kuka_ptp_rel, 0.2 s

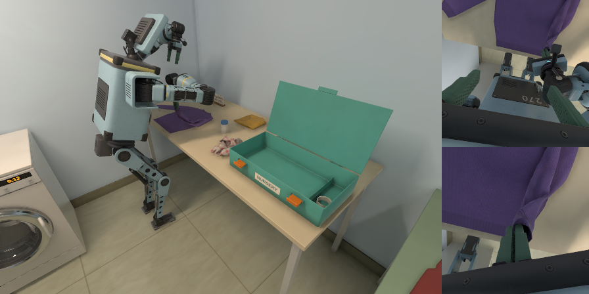R joints 99 22 -83 131 82 -100 78, 300 -53 943, -1 -1 -100, 49 -87 1, 2. L joints 135 20 -76 88 -47 115 -97, 379 74 1235, -34 0 -94, 0 -100 0, 110. Torso joints 441. Base. Camera -322 -1390 1547, 50 67 -55, 79 -61 -2

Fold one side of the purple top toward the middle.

R: PTP_REL {A1 -1.70, A2 -4.05, A3 -2.91, A4 -3.09, A5 -3.58, A6 1.47, A7 -4.72}
R: GRIP(1.2)
